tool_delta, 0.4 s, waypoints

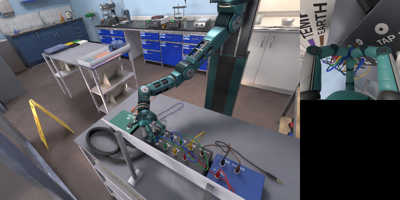R -38 593 460, 37 76 -54, 55 29 78, 10, tips 0 -14 137, 10 6 135, -12 7 136. Base. Camera 1503, -7 60 79, 99 12 0

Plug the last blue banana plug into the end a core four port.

R504502504500500500490t500502498i501500500m504497497 B500500500
